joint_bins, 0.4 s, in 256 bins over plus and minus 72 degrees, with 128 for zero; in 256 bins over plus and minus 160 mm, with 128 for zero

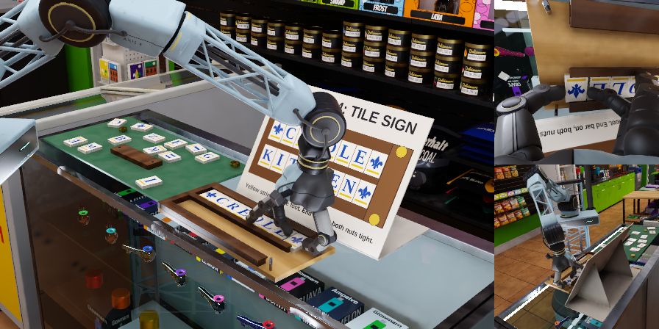R joints 27 56 35 76 -25 64 -127, 827 -75 22, -13 11 -99, -71 69 17, 35, tips 0 -30 157, 30 109 170, 0 28 160, -30 107 170. Torso joints 580. Camera 817 -1239 678, -7 92 -39, 100 8 1

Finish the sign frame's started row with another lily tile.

128 126 128 133 128 126 130 74 128 125 128 128 128 128 128 131 128 128 128 128 128
